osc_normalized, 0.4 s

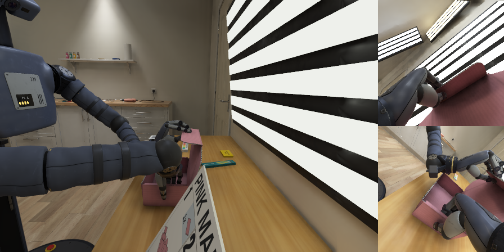R 585 -97 49, -1 16 -99, -6 99 16, 3, tips 16 27 124, 21 45 124, 4 44 123, -11 49 119, -27 52 109. L 658 32 211, 100 -2 4, 4 1 -100, 0, tips 15 -39 124, 21 -50 125, 4 -51 125, -13 -50 122, -28 -52 110. Base. Camera 653 -605 376, 1 98 -22, 100 -1 2

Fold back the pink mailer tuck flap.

[0.000, 0.000, 0.000, 0.000, 0.000, 0.000, 0.99, 0.000, 0.000, 0.000, 0.000, 0.000, 0.000, 0.000, 0.000, 0.000, 0.000, 0.000, 0.000, 0.000, 0.000, 0.000, 0.003, 0.000, -0.018, -0.002, -0.073, -0.005, 1.00, 0.000, 0.000, 0.000, 0.000, 0.000, 0.000, 0.000, 0.000, 0.000, 0.000, 0.000, 0.000, 0.000, 0.000, 0.000, 0.000, 0.000, 0.000]
